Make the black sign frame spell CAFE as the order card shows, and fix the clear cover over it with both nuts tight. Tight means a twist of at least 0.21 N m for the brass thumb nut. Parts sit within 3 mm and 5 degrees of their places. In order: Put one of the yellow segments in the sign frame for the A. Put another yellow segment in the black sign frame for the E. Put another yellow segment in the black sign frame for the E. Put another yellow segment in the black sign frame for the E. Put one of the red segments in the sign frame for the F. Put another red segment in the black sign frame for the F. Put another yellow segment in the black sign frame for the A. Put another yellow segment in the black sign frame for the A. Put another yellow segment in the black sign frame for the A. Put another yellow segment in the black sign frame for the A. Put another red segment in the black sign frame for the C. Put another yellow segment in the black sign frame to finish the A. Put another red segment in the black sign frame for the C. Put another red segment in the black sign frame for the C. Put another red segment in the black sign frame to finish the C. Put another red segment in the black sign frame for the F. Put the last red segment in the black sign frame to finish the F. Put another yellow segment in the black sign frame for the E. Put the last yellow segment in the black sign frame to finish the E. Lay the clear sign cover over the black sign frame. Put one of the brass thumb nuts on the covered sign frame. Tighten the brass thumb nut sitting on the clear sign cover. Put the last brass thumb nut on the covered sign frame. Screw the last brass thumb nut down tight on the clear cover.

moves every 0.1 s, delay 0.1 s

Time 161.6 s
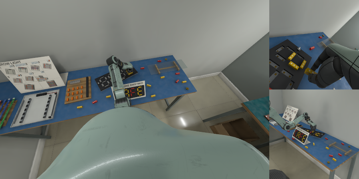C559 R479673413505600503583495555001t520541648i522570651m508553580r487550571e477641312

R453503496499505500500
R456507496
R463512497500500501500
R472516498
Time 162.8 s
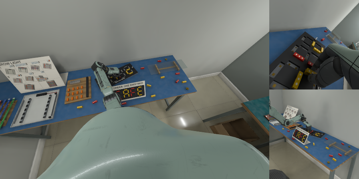C559 R449688411504600502587495548001t519541649i522569651m508553580r487550571e462634314

hold
R500500500
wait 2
R500501501
hold
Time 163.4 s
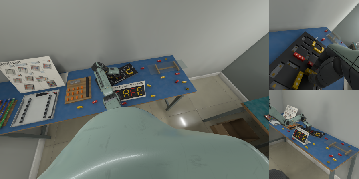C559 R449688411504600502587495549001t519541649i522569651m508553580r487550571e462634314

R500502500500501500500
hold
R500502500
R501502500
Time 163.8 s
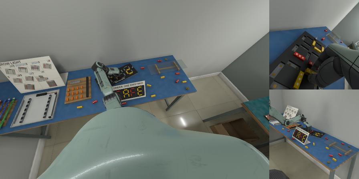C559 R449689411504600502588495548001t519541649i522569651m508553580r487550571e462634315

hold
hold
Rt501505499i500495499
Rt500502500i500498500
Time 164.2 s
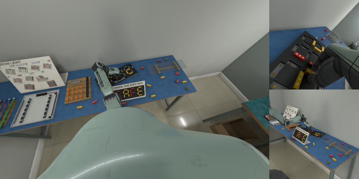C559 R449689411504600502588495548002t519540649i522569651m508553580r487550571e462634315

Rt500499500i500500499
Ri500500499
Rt500499500i500501500
Rt500499500i500501500
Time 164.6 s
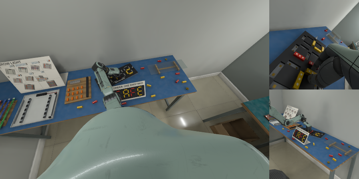C559 R449689411504600502588495548004t519539649i521571651m508553580r487550571e462634315

Rt500497500i500503500
Rt500494500i499506500m500500503r500499502
Ri499505500m500499506r500498505
Rt501495499m500500506r500499506
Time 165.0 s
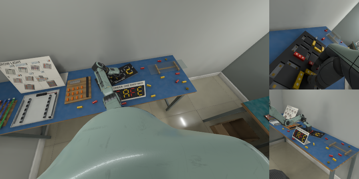C559 R449689411504600502588495548009t519536649i521575651m508553582r487550572e462634315

Ri500500499m499500505r500499505
Rt500499500r500500503
Rt500502501m500500503r500500502
Rt500503500m500500502
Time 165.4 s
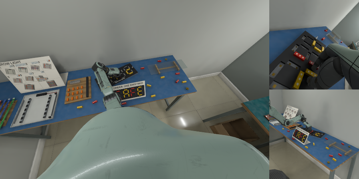C559 R449689411504600502588495548012t520533649i521575650m508552588r487549579e462634315

Rt500504500
R500499500
R500492500
R501484500
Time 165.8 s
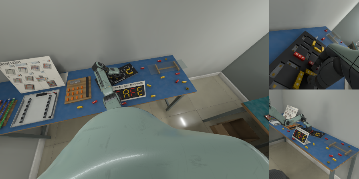C559 R449688411504600502588495548008t520537649i521575650m508552589r487549579e462634315

R506475501
R514471501500499500500
R528475503500495501500
R540483505500491501500
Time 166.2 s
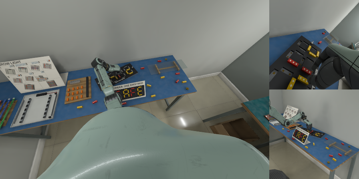C559 R456676412504600503586496551008t520537649i521575650m508552589r487549579e466636314

R546490506501489502500
R547495505501489502500
R547498505501489502500
R547498505502489502500
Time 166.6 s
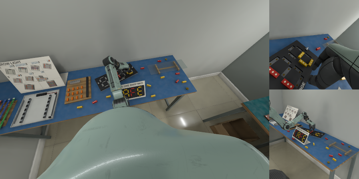C559 R474673414500600504577497563008t520537649i521575650m508552589r487549579e475642311

R547498504502489502500
R547499503501489502500
R548500503501489502500
R548500502502490502500
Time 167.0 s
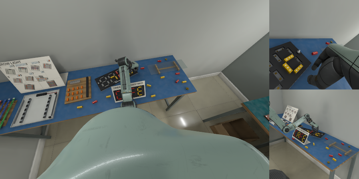C559 R495672416496600505565499576008t520537649i521575650m508552589r487549579e488646307

R547500500502490503500
R547501499501489503500
R547501498501489502500
R547502496502489502500
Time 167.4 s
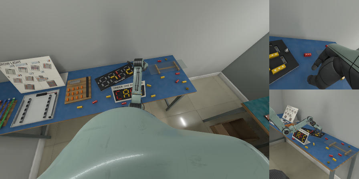C559 R519673415491599506549500587008t520537649i521575650m508552589r487549579e502648304

R546503492502491502500
R543504485501493501500
R533505474
R522507464
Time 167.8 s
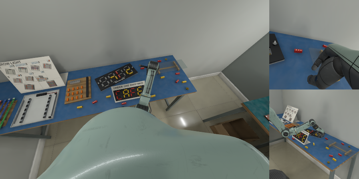C559 R537675408488599506540499592008t520537649i521575650m508552589r487549579e510650299

R509510458500500500500
R499512458
R495518466
R494523476
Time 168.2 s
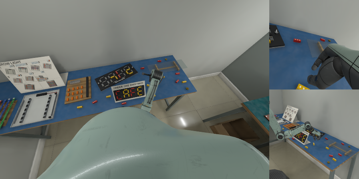C559 R539679392488599507540498592008t520537649i521575650m508552589r487549579e509655287

R495524485
R497521492
R498516496
R498512498
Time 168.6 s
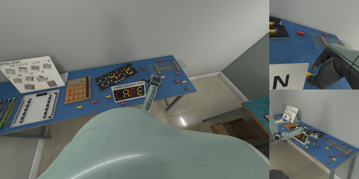C559 R537689386488599506540499592008t520537649i521575650m508552589r487549579e505659277

R499509499
R500506500
hold
hold
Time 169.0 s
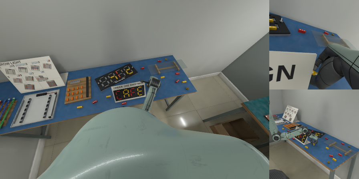C559 R537692386488599506540499592008t520537649i521575650m508552589r487549579e505659276

hold
Rt499503500i500498500
R499500500t499504500i500496500
R499500501t500505500
Rt500505500i500496500
R500500500t500505500i500496500
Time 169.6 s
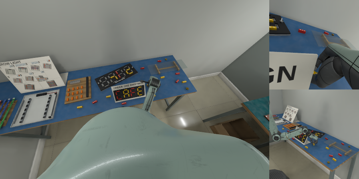C559 R536692386488599506540499592002t519541649i521572650m508552589r487549579e505659276

Rt500502499i500498499
Rt501504498i501496498m500500497r500500497
Rm500500496
Rt501506499i501494499r500500496
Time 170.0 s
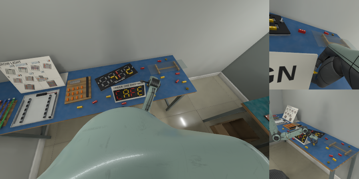C559 R536692386488599506540499592001t520542648i522571650m508553587r487549577e505659276

Rt500506499m500500496r500500497
Rm500500496r500500497
Rm500500496r500501497
hold
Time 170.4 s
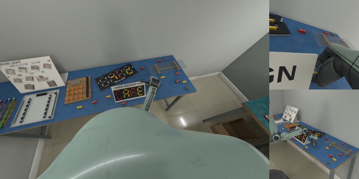C559 R536692386488599506540499592001t519542649i522571650m508553582r487549573e505659276

hold
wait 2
R501492502
R502482505
R504472509
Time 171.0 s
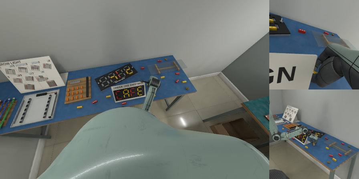C559 R537690387488599506540499592001t519542649i522571650m508553581r487550572e506659278

R504467515
R503468527
R501473538
R495482544
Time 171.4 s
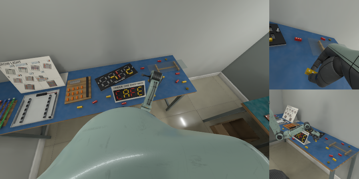C559 R538676396488599506540499592001t519542649i522571650m508553581r487550572e510653292

R487490545500501500500
R475495538500506500500
R463497530501510500500
R455498519501511499500
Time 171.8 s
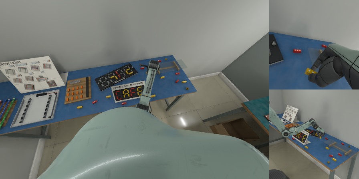C559 R532672413488599506543500590000t519542649i522571650m508553581r487550572e509648303

R450499511501511499500
R449500508501511500500
R450501506500511500500
R450501506500511500500
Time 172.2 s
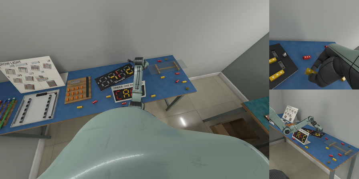C559 R509672420489599509560499580000t519542649i522571650m508553581r487550572e496646308

R450501506500511500500t502506498m500501499r500500499
R450500505500511500500
R450500503499511500500
R451500503499511500500
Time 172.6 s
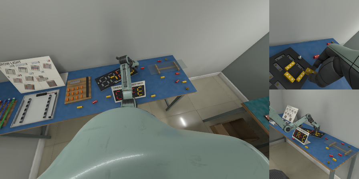C559 R486672422491599511573499568001t520542648i522571650m508553580r487550571e484642312

R451501503500511500500
R451502501500510500500
R450503500500510500500
R450504501500509500500
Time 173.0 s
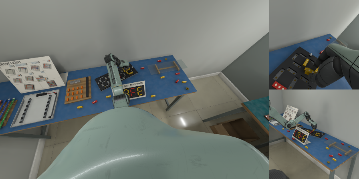C559 R464673423493599512584499555001t520542648i522571650m508554580r487550571e471635317

R452506501499506500500
R459512501
R469517500
R482520500
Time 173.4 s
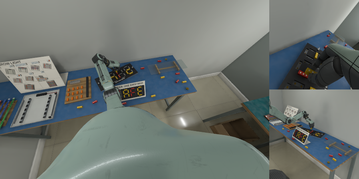C559 R446676424495599511588499548001t520542648i522571650m508554580r487550571e462628321

R491520501501500501500
R497518500
R499513499
R500508500
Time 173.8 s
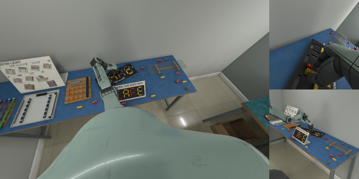C559 R441685424494599512588499548001t520542648i522571650m508554580r487550571e459625322

R500505500500500500500
R500502500
R500501500
hold
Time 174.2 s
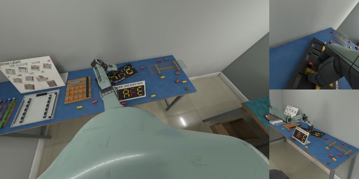C559 R440688424494599512588499548001t520542648i522571650m508554580r487550571e459625322

hold
Rt500505499
R500500499501499498500
R499500499502498497500
R499501499
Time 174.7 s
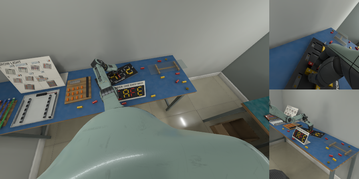C559 R440688424496599513587497549001t520542649i522571650m508554580r487550571e458626321

R500501500
R501502500
hold
R500502500
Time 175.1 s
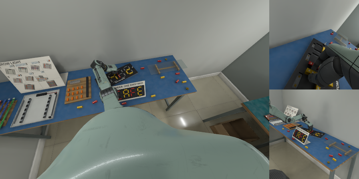C559 R440688424497599513587496550001t520542649i522571650m508554580r487550571e458626321

hold
R500501500
hold
hold
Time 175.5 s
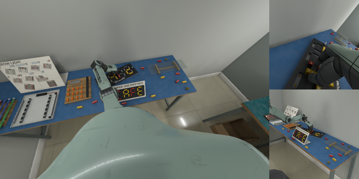C559 R440689424497599514587496550001t520542649i522571650m508554580r487550571e458626321

Rt501504499i501496499
Rt500501500i500499500
Rt500499500i500501500
hold
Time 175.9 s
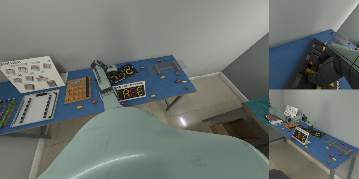C559 R440689424497599514587496550003t520541649i522572651m508554580r487550571e458626321

Rt500499500i500501500
Rt500499500i500501500
Rt500497500i499503500
hold
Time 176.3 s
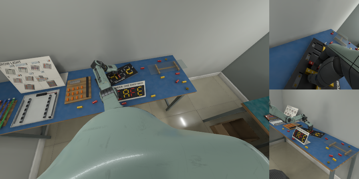C559 R440689424497599513587496550005t520539649i522573650m508554580r487550571e458626321

Rt500497500m500500502r500499503
Rt500499500r500499505
Rm500500503r500499506
Rr500500505
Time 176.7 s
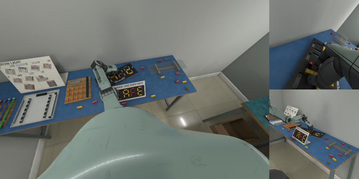C559 R440689424497599514587496550008t520537649i521575651m508553582r487549576e458626321

Rm500500503
Rr500500502
Rm500500503
Rm500500503
R500497500
